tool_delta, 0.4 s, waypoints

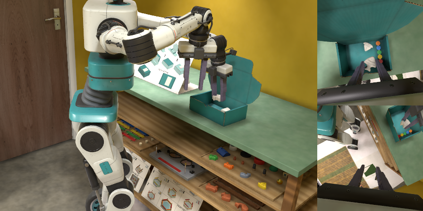R 146 462 1250, -1 100 9, 100 0 10, 43. L 300 615 1541, 14 99 11, 62 0 -79, 43. Base. Camera 722, 2 40 92, 100 -4 0

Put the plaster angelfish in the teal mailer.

R500500500 L498501526500500500490 B500500500
